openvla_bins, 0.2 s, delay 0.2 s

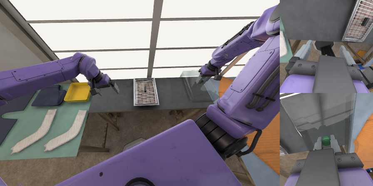R 414 -79 634, 1 54 84, 100 -3 1, 29. L -179 -5 545, 21 52 83, 98 -13 -16, 94. Camera 612, 0 -54 -84

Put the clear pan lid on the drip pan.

112 125 123 128 128 128 51 128 128 128 128 128 128 254
